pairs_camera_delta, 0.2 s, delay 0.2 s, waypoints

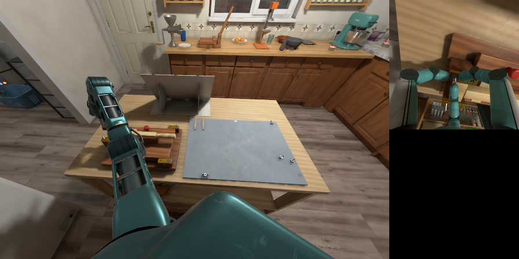R -414 -21 659, -1 67 75, 95 25 -21, 22, tips 0 -20 136, 17 10 136, -16 9 136. Base. Head -56 48. Camera 600, 0 -67 -74

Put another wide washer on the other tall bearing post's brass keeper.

position x=+0 y=-5 z=-5 rotation rx=-0.4 ry=+0.3 rz=+0.1 grip=+1 thumb thumb_x=+0 thumb_y=-1 thumb_z=+0 index index_x=+1 index_y=+1 index_z=+0 middle middle_x=-1 middle_y=+0 middle_z=+0 | base forward=+0 left=+0 turn_left=+0.0 | head pan=+0.7 tilt=+0.0
